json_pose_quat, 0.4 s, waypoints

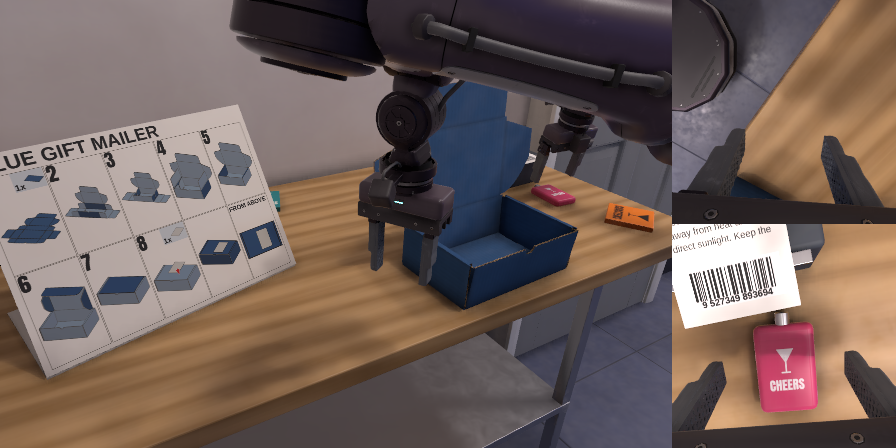R 662 -348 60, 19 -2 -98, -10 -99 0, 94. L 413 261 127, 0 -1 -100, 87 50 0, 60. Base. Camera -60 627 498, 77 -43 -46, -49 -87 1
{"right": {"position": [0.662, -0.348, 0.060], "rotation": [0.006, 0.994, -0.051, 0.097], "gripper": 0.094}, "left": {"position": [0.413, 0.261, 0.127], "rotation": [0.002, 0.499, 0.866, -0.002], "gripper": 0.060}, "base": [0.000, 0.000, 0.000]}

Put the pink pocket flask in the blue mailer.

{"right": {"position": [0.659, -0.350, 0.019], "rotation": [0.005, 0.994, -0.052, 0.098], "gripper": 0.086}, "left": {"position": [0.414, 0.261, 0.127]}}
